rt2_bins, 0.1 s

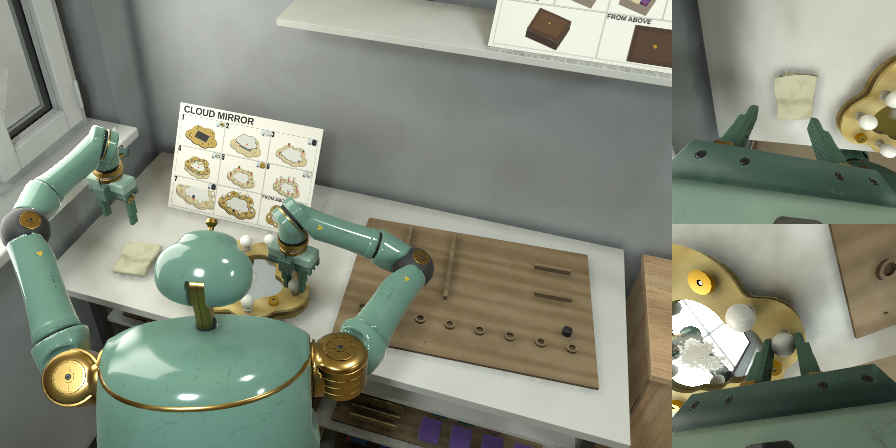R 484 -161 67, 0 0 -100, -51 -86 0, 29. L 675 269 141, 0 -1 -100, -46 -89 0, 70. Base. Camera -585 -162 1163, 76 -7 -65, -7 -100 2

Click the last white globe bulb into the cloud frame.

0 128 128 128 128 128 128 201 128 128 128 128 128 128 93 128 128 128
